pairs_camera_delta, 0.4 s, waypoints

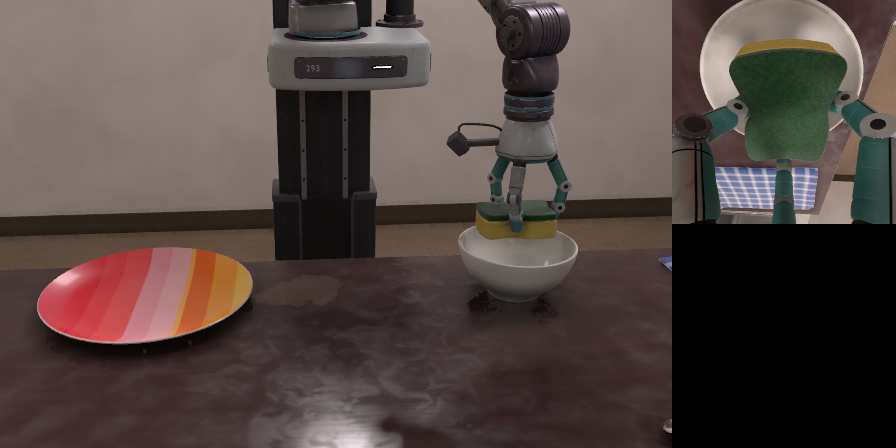R 238 -12 988, 3 94 33, 45 -31 84, 53, tips 0 -30 124, 31 18 124, -29 17 124. Camera 464, -1 -93 -37

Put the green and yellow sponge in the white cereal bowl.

position x=-1 y=+10 z=+2 rotation rx=-0.6 ry=+0.2 rz=-0.4 grip=-16 thumb thumb_x=+0 thumb_y=+5 thumb_z=-1 index index_x=-8 index_y=-5 index_z=-1 middle middle_x=+5 middle_y=-4 middle_z=-1
